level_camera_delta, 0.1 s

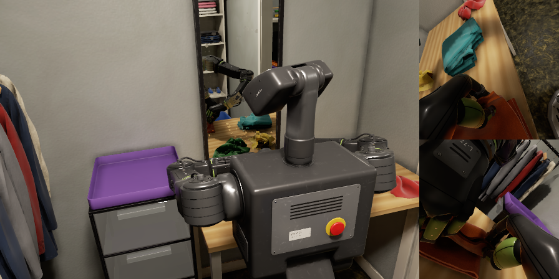R 164 706 1112, -34 93 -12, -88 -36 -31, 3, tips 16 41 123, 21 58 125, 4 59 125, -12 53 122, -27 55 109. L 227 719 993, -16 98 -10, -83 -19 -52, 0, tips 17 -45 122, 19 -61 126, 4 -59 126, -13 -52 121, -27 -54 110. Base. Camera 1580, -2 40 92, 100 6 0

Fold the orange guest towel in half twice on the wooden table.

R491489494502500494497t501511496i499491497m500495498r500501500l500500500 L490482493503508495499t503474487i501523491m501512495r500500500l500499500 B500500500
